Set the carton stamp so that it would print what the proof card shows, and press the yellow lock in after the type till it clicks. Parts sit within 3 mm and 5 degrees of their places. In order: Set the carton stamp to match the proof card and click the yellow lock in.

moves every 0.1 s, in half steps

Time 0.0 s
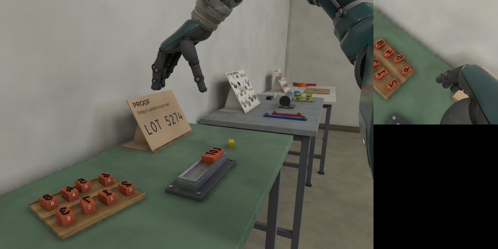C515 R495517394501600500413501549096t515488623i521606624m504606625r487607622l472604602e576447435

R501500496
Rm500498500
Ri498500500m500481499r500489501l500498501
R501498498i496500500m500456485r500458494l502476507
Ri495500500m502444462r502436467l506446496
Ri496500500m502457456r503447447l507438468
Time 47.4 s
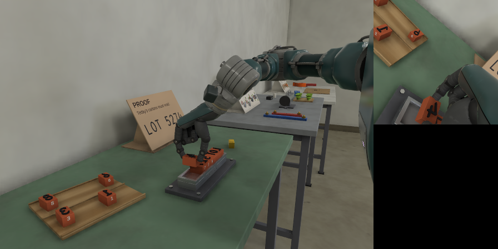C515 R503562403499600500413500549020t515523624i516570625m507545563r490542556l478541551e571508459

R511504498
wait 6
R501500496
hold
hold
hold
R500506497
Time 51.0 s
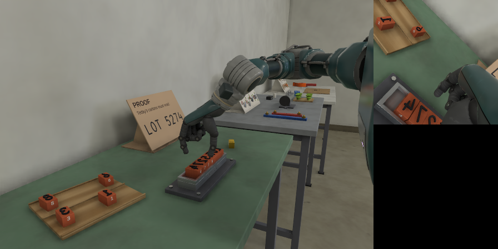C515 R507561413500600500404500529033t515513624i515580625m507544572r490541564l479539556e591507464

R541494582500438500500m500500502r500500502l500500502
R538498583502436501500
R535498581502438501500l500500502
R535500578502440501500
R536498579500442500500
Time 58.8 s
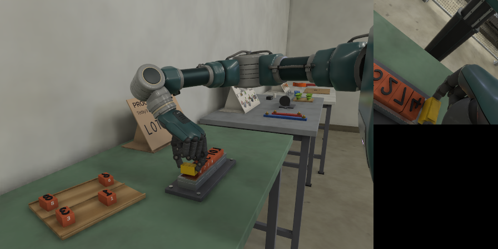C515 R501566399500600500589500454019t514523624i515570625m507545562r490543556l478542551e546512446

R505512504e506502505
R502514501e500506500
R500516497
R500516497
R502512497
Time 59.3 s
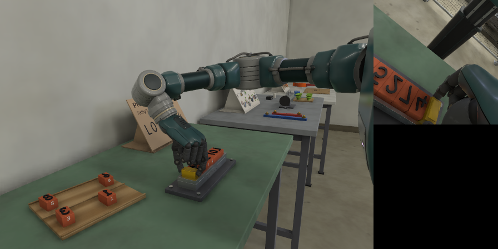C515 R501570400500600500589500454019t514523624i515570625m507545562r490543556l478542551e546513446

R501508498t503522494
hold
hold
R500502497
R501500498
R501498498
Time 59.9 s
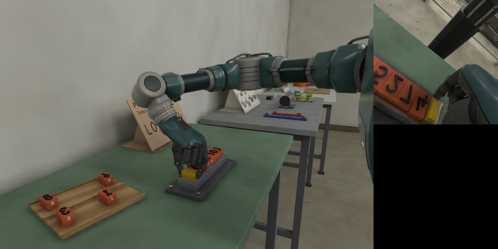C515 R501570400500600500589499454019t514523624i515570625m507545562r490543556l478542551e546513446

hold
hold
R501502498
R500504497
R500506497
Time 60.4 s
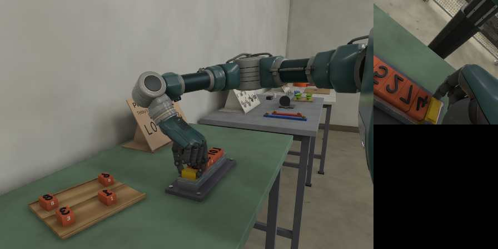C515 R501570400500600500589500454019t514523624i515570625m507545562r490543556l478542551e546514446

R500508497
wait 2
R501504498
R501500498
Rt504522494
hold
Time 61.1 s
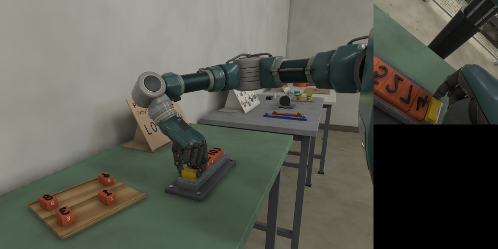C515 R501570400500600500589500454019t514523624i515570625m507545562r490543556l478542551e546514446

hold
Rt502511498i501489498
Rt499500500i500500501
Rt499499500i500501500
R500500497t499499500i500501500
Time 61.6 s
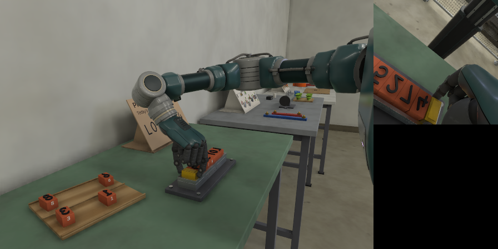C515 R501570400500600500589500454022t514521624i515572626m507545562r490543556l478542551e546514446

Rt500498500i500501499
Rt500497500i500502500
Rt501492500i501508500m500499504r500499504l501498502
Rt501493500i500508500m500499506l500499503
Ri500506500m500500507r500498507l501498506
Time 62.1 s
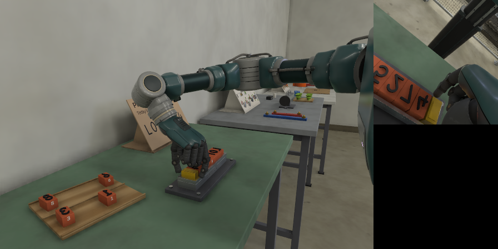C515 R501570400500600500589500454033t515514624i515580625m507544567r490542559l478541553e546514446

Rm500500506l500499503
Rm500500506r500500504
Rr500500502l501499503
Rr500500502l501499503
hold
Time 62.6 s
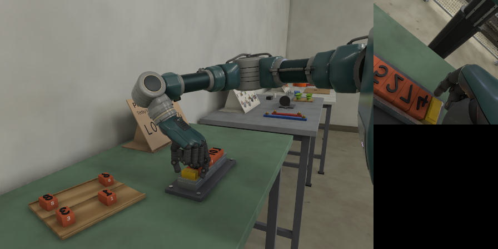C515 R501570400500600500589500454034t515513624i515581626m507544574r490541565l479539559e546514446

Rr500500502l500500502
hold
R502494497
R502488497
R502482497
R501478496r500499500
R500476493
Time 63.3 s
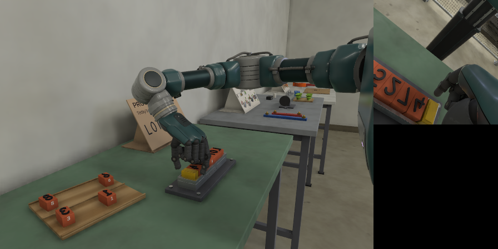C515 R501567400500600500589500454034t515513624i515581626m507544574r490541566l479539560e546512446

R500478493
R502484494
hold
hold
hold
hold
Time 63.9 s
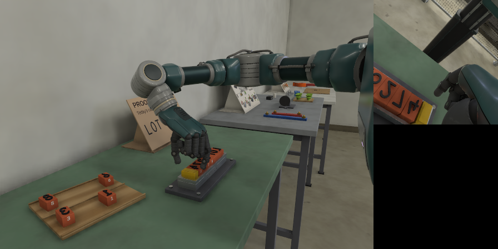C515 R501564399500600500589500454034t515513624i515581626m507544574r490540566l479539560e546511446

Rt516508501i500510499m499500507r500500501
Rt543530494i503530494m498510532r500498514l500500504
Rt554552478i506546485m497553551r497524546l497508529
Rt538568460i508545479m498597530r493575548l487541544
Rt503566454i509531481m500599496r493605515l478575526
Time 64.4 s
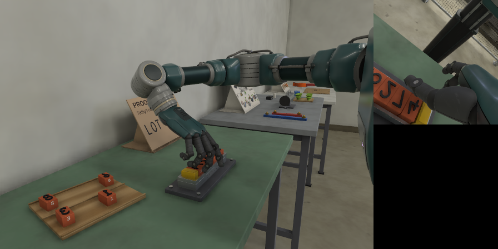C515 R501564399500600500589500454036t574571598i522630609m503613626r485582620l471557599e546511446

Rt487545467i506515488l483576498
Rt489519485i503508493m501513491r499531486l493542487
Rt495502500i497493507m500493505r500503497l500514489
Rt497486511i491464523m499453521r501475515l501496503
Rt488472514i490430527m500412500r504428509l506461514
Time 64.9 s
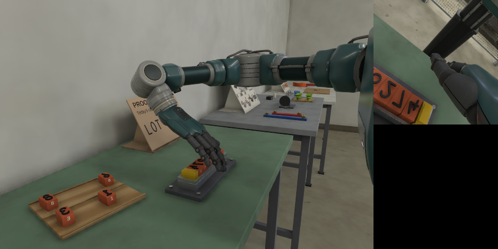C515 R501564399500600500589500454011t558595582i520620617m504622622r483626612l460616592e546511446

Rt476460509i495420515m502410468r507406475l515427497
Rt467457496i499445503m502441453r506429453l516430471
Rt474468492i502473497r504470455l507457459
Rt486483494i500495499m501496489l504489470
Rt494494498i500497499m500499494r500499493l504499488
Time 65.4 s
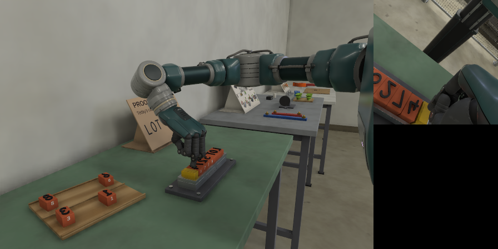C515 R501564399500600500589500454000t523547581i517553626m506544579r490540570l476538563e546511446

R500500497t498498499i500497499m500500495r500500496
R497502498t498498499i501495499m500500496l501501498
R493504500t498498499
R494506501
R496508502
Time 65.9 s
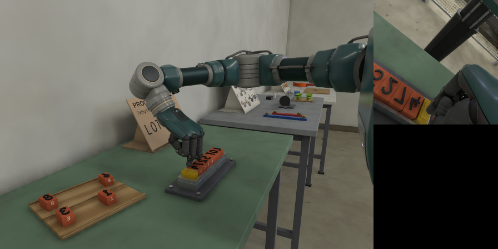C515 R500565400500600500589500454000t521544580i518547624m506544575r490540567l477539560e546512445

R498508499
R500506497
R501504496
R501504498
R501504498
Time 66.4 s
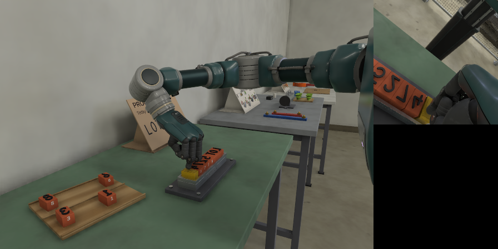C515 R500566400500600500589500454000t521544580i518546624m506544575r490540567l477539560e545512445

R501504498
R501504496
R501506496i499502501e500496500
R500508497
Ri499503501
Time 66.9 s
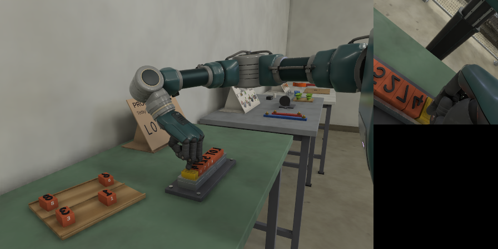C515 R500567400500600500589500454000t521544580i517546624m506544575r490540567l477539560e545512445

R498510499i499503501
hold
R500510497i499504501
hold
hold
R500488497
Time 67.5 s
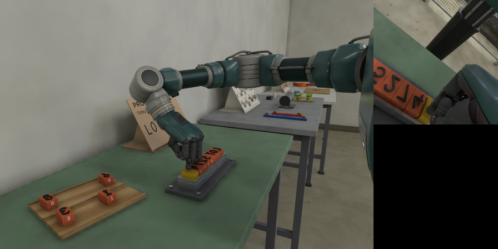C515 R500567400500600500589500454000t521544580i518546624m506544575r490540567l477539560e545512445

R498464499e497468500
R486434505e494444495
R474416511i500502501e483428485
R455408521e477426473
R443412527i500501500e470432463
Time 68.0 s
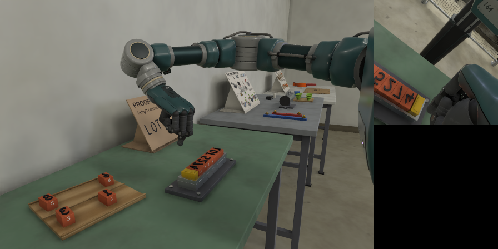C515 R493549403500600500589500454000t521544580i517549625m506544575r490540567l477539560e543499443

R449426522e473444463
R467448515e477462471
R485474507i500499500
Ri500498500
Ri500499500
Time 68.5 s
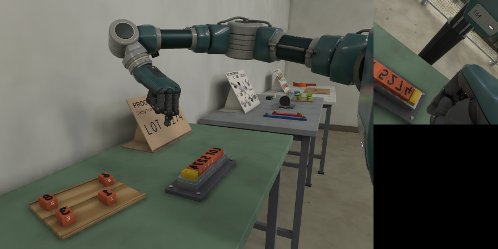C515 R486540407500600500589500454000t521544580i517547624m506544575r490540567l477539560e539490437

hold
Ri500501500
hold
hold
Rt500500507i499511503
Rt498493528i497528505
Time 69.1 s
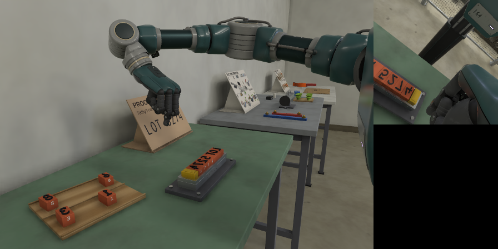C515 R486540407500600500589500454000t521544581i518547624m506544575r490540567l477539560e539490437

Rt496469543i497548503l501500500
Rt495451536i498549499
Rt496451517i500537496
Rt498472502i500519496l501500500
Rt499487498
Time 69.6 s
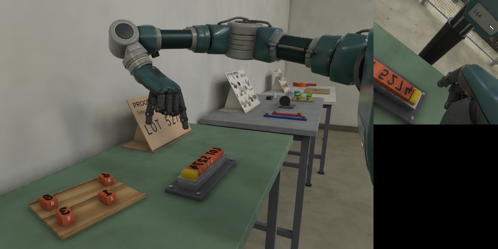C515 R486540407500600500589500454066t515493624i515603625m506544575r490540567l478539560e539490437

hold
Rt500497499
hold
hold
hold
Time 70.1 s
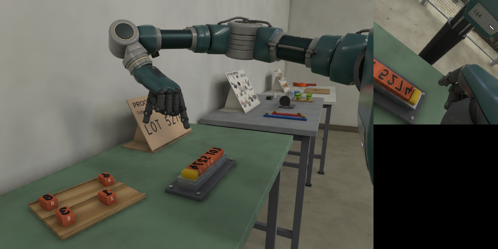C515 R486540407500600500589500454071t515488623i515604624m506544575r490540567l479539560e539490437

hold
hold
hold
hold
hold
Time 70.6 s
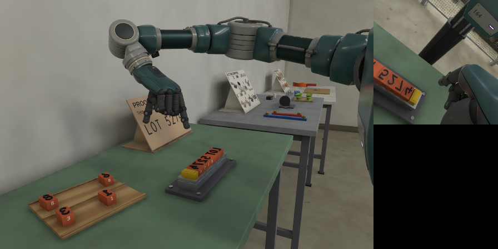C515 R486540407500600500589500454071t515488623i515604624m506544575r490540567l479539560e539490437

done
